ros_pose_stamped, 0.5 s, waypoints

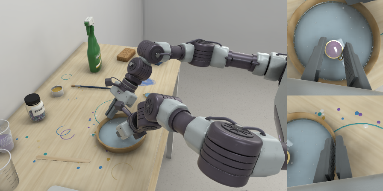R 744 55 26, 45 50 -74, 74 -67 0, 6. L 661 118 32, 51 -37 -77, -59 -81 0, 33. Camera 425 732 693, 20 -77 -61, -97 -24 -1
right_pose: {position: {x: 0.7443, y: 0.0552, z: 0.0257}, orientation: {x: -0.853, y: -0.377, z: -0.331, w: 0.147}}
right_gripper: {position: 0.0058}
left_pose: {position: {x: 0.6610, y: 0.1177, z: 0.0321}, orientation: {x: 0.895, y: -0.289, z: 0.322, w: 0.105}}
left_gripper: {position: 0.0327}

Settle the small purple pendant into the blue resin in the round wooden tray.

right_pose: {position: {x: 0.7444, y: 0.0547, z: 0.0258}, orientation: {x: -0.853, y: -0.375, z: -0.332, w: 0.146}}
right_gripper: {position: 0.0034}
left_pose: {position: {x: 0.6606, y: 0.1138, z: 0.0153}, orientation: {x: 0.884, y: -0.320, z: 0.318, w: 0.119}}
left_gripper: {position: 0.0253}
